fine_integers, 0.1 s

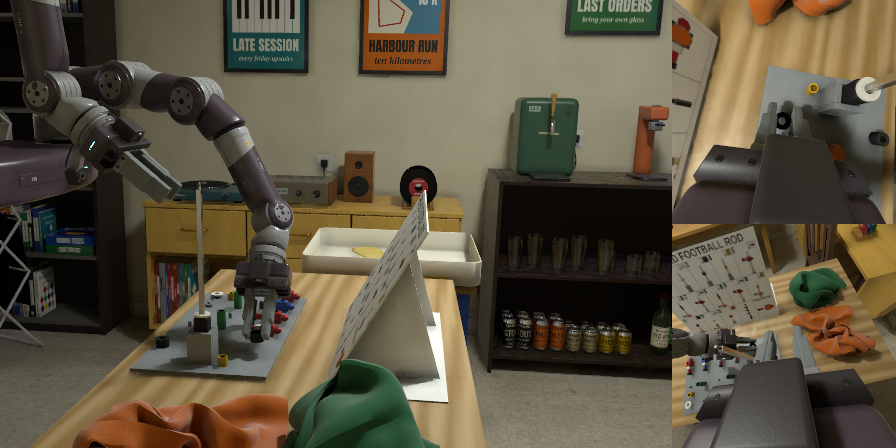R 431 -224 316, 79 -8 -61, -10 -100 0, 26. L 532 -82 51, 1 -64 -77, -100 -1 -1, 22. Base. Camera 797 -1168 466, -12 97 -20, 99 12 2
43134,-22398,31605,27774,-1332,13669,2593,53250,-8157,5107,18275,-18108,6733,2169,0,0,0

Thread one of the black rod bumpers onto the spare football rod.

43100,-22412,31617,27766,-1325,13667,2593,52612,-8059,9822,18231,-18123,6684,1572,13,-13,-1
